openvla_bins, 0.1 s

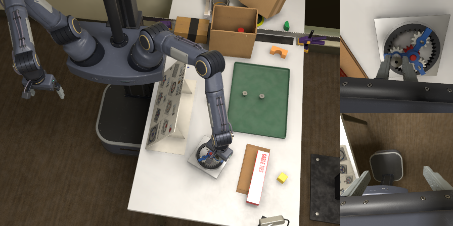R -485 -75 1570, 4 44 90, -99 -10 9, 110. L 220 199 1819, 4 44 90, -75 -58 31, 23. Base. Camera 1792, -4 -44 -90

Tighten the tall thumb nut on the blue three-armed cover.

128 128 128 128 128 128 255 128 128 128 128 145 165 0 128 128 128
